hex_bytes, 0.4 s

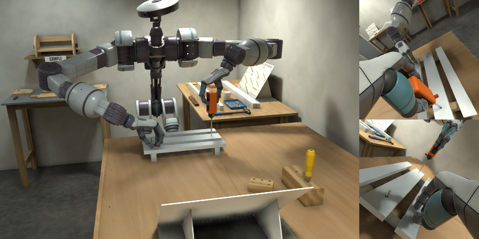R -141 618 1518, 27 96 10, 89 -29 34, 8, tips 21 44 153, 30 72 155, 6 72 155. L 144 452 1663, 0 100 -1, 94 0 35, 35, tips 22 -30 153, 30 -85 154, 6 -85 154. Base. Camera 1496, -1 31 95, 100 3 0

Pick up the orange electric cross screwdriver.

800800800800800800DC6800800800800800800800800800800800800800800800D37800800800800800800800800800800800800
